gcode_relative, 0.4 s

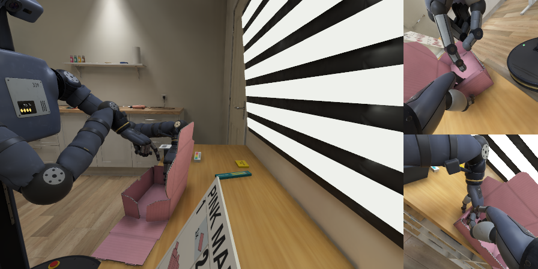R 426 101 110, 0 0 -100, 100 9 0, 0, tips 33 78 94, 29 110 121, 5 40 64, -10 37 59, -22 38 54. L 534 129 26, -1 0 -100, 20 98 0, 19, tips 16 -50 121, 20 -85 129, 5 -81 123, -12 -87 121, -28 -89 109. Base. Camera 653 -605 376, 1 98 -22, 100 -1 2

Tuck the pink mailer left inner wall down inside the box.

T1 G91 G1 X0.8 Y-0.5 Z-9.8
T2 G91 G1 X0.0 Y0.0 Z0.0 A0.0 B0.0 C0.0 S14.6
T2 M100 (ring) 0.0 -1.5 0.0
